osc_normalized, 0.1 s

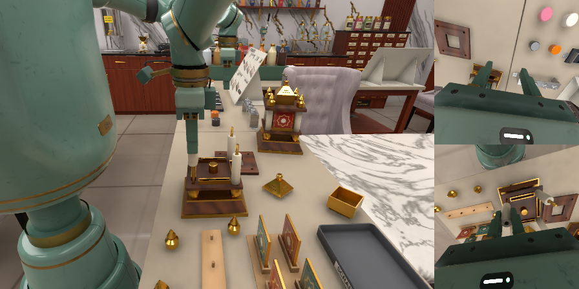R 309 -2 171, 0 0 -100, 0 100 0, 19. L 419 418 201, 0 0 -100, 7 100 0, 59. Base. Camera 325 -437 386, 7 89 -44, 100 -7 2

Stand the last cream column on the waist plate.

[0.002, 0.000, -0.013, 0.000, 0.000, 0.000, 0.77, 0.000, 0.000, 0.000, 0.000, 0.000, 0.000, -0.07, 0.000, 0.000, 0.000]
